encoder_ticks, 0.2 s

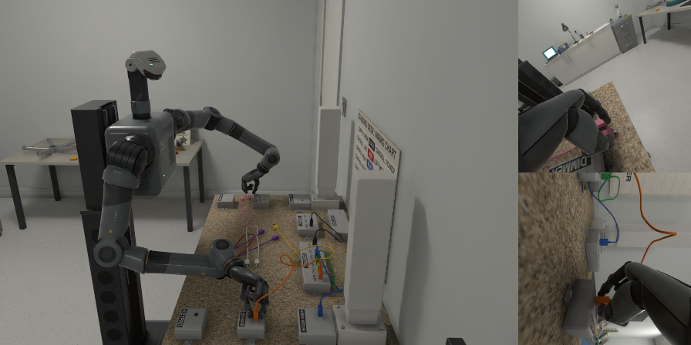R joints -18 14 -7 102 -65 -56 33, 456 -450 54, 3 -84 -55, 94 -16 29, 1, tips 14 35 123, 25 61 126, 6 45 64, -14 43 56. L joints 48 78 -78 69 -83 96 9, 397 482 36, -2 13 -99, 99 12 0, 9, tips 17 -29 123, 25 -64 125, 6 -44 75, -13 -40 66. Torso joints 647. Base. Camera 497 -1399 808, -3 94 -34, 100 3 0
1845,2202,1969,3209,1313,1411,2427,1,14,35,123,25,61,126,6,45,64,-14,43,56,2592,2933,1161,2835,1104,3139,2148,9,17,-29,123,25,-64,125,6,-44,75,-13,-40,66,647,0,0,2048

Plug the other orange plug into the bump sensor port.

1845,2202,1969,3209,1313,1412,2427,10,16,27,123,26,67,125,6,44,69,-14,42,61,2592,2933,1161,2835,1104,3139,2148,9,17,-29,123,26,-65,124,6,-44,74,-13,-40,66,647,0,0,2048
